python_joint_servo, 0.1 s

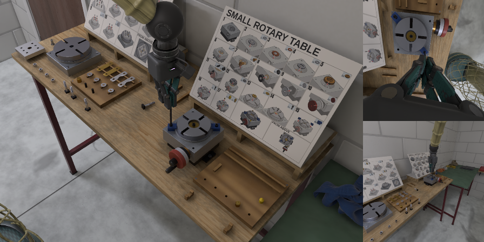R joints 140 -6 -36 106 -144 48 53, 672 -475 1045, 0 0 -100, -96 27 0, 4. Torso joints 655. Base. Camera 181 -946 1650, 53 45 -71, 65 -76 0
arm.servo_j([2.440, -0.097, -0.621, 1.857, -2.508, 0.830, 0.925])
arm.gripper.move(0.004)
torso.move(0.655)
base.move(0.000, 0.000, 0.000)

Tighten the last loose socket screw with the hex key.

arm.servo_j([2.449, -0.092, -0.616, 1.868, -2.518, 0.822, 0.632])
arm.gripper.move(0.000)
